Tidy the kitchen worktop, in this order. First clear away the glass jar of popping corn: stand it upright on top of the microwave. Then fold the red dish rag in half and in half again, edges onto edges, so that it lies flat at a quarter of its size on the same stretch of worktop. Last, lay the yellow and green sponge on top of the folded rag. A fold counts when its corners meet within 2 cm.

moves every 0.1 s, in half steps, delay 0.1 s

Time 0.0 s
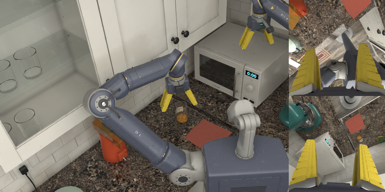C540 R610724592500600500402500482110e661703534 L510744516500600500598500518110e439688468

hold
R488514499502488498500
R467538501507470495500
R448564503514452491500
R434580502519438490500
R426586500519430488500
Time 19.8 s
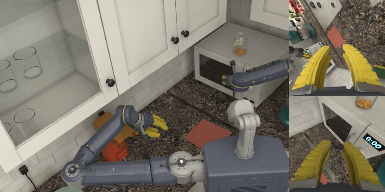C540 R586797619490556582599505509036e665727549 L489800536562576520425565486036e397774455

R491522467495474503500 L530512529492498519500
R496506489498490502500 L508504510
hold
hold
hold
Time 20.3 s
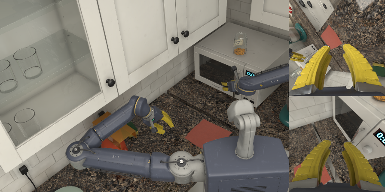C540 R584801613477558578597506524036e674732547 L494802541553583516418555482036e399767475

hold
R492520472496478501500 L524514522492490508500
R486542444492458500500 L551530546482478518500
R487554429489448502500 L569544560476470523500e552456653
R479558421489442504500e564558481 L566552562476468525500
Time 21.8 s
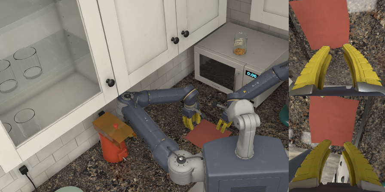C540 R570842568481598512566503575036e652731555 L531842581505600501431505428036e448763547

R487542464483498474500 L523542536498492508500
R490532473488498479500 L516532528499494506500
R495516485492498488500 L511516515
hold
R500500500 L500500500
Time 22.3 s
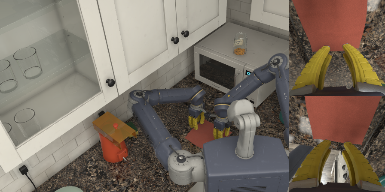C540 R568851561500600500565500576036e632734559 L536851588500600499435499424036e461768555

hold
R498502502500502500500 L498502502
R492514507500504500500 L495514511500502500500
R487528513500506500500 L491528521500506500500
R489538514 L492536519
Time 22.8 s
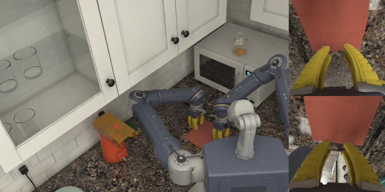C540 R567853562500600499566500575036e631735559 L536853589500600500434500425036e460769555

R494538509 L496536509
R499530504502502500500 L499532504502502500500
R500522500e501524506 L500526502
R500512500
L502502500
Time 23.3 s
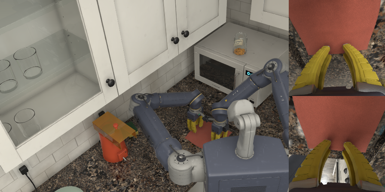C540 R565861563500600500568500574036e629743562 L535861591500600500433500426036e461774556

hold
L500500500
L500502500
R500504500 L500504500
R500506500 L500506500
R500508500 L500508500
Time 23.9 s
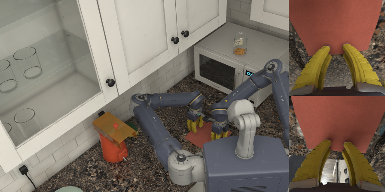C540 R566862564500600500568500574036e629744562 L535862592500600500433500426036e462775556

R500506500 L500510500
hold
R500504500
hold
hold
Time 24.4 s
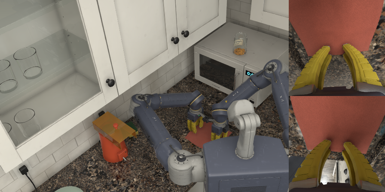C540 R565862564500600500568500574035e629745562 L535862592500600500433500426035e462775556

R500504500500500500490 L498508498500500500490
R500506500500500500490 L498510498500500500490
R500506500500500500490 L500510500498500500490
hold
R500506500500500500490 L498510498500500500490
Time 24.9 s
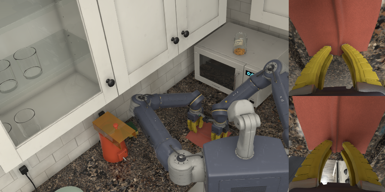C540 R565862564500600500568500574027e629745562 L535862592500600500433500426027e462775556

R500506500500500500490 L498510498500500500490
R500506500500498500490 L498510498500500500490
L500510500500500500490
L498508500500500500492
R500506500500500500490 L498508500500500500494
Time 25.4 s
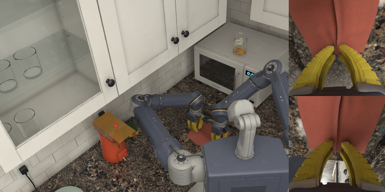C540 R565863563500600500567500574019e629745562 L535863592500600501432501426008e462776556

R502506500500500500490
R502506500500500500490
R500508500498500500490 L500508500
R500508500498500500491
R500506500500500500495
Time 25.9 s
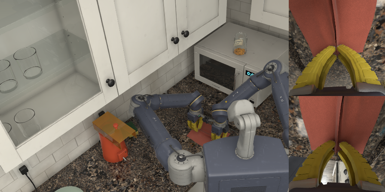C540 R565863564500600499567500574010e629745563 L535863592500600501432501426002e461776556

R502506500500502500495
R500506500500500500495
hold
hold
hold
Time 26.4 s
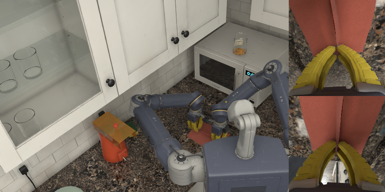C540 R565863563500600500567500574003e629746563 L535863592500600501432501426002e461776556

R502504500
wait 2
R500476500 L498480500
R500450500 L498454500
R500432500 L500432498
R498428498 L500428498498500502500
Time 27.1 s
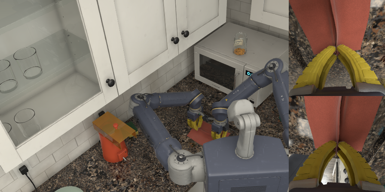C540 R565858564500600500567500574003e630742562 L535859592500600501433501426002e461773555

R492430492498502502500 L492430490
R482438480495500503500 L480438479495500503500
R467456464493500505500 L467454466492500507500
R456472451490500508500 L457472454490500510500
R451480446488500510500 L451482446487500511500
